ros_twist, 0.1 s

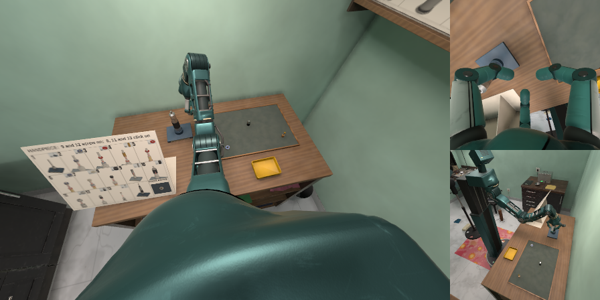R 642 -87 991, 0 0 -100, -92 -39 0, 41, tips 0 -29 136, 25 14 136, -25 14 137. Base. Camera 98 -24 1493, 48 -19 -86, -36 -93 0

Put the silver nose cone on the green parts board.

twist: {linear: {x: 0.044, y: 0.220, z: 0.061}, angular: {x: -0.06, y: -0.01, z: 0.29}}
gripper: {position: 0.041}
thumb: {thumb_x: 0.000, thumb_y: 0.000, thumb_z: 0.000}
index: {index_x: 0.000, index_y: 0.000, index_z: 0.000}
middle: {middle_x: 0.000, middle_y: 0.000, middle_z: 0.000}
cmd_vel: {linear: {x: 0.000, y: 0.000}, angular: {z: 0.00}}
